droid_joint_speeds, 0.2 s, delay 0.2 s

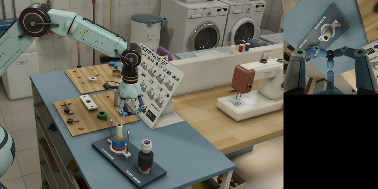R joints 24 31 78 3 66 -57, 516 -231 186, 0 0 -100, 85 52 0, 20, tips 0 -19 132, 15 8 132, -16 8 132. Torso joints 300. Base. Camera 50 -1270 902, 39 78 -48, 91 -41 6

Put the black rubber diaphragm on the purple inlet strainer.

[0.24, 0.28, -0.48, 0.02, 0.21, -0.24, 0.97, 0.000, 0.000, 0.000, 0.000, 0.000, 0.000, 0.000, 0.000, 0.000, 0.000, 0.000, 0.000, 0.00]
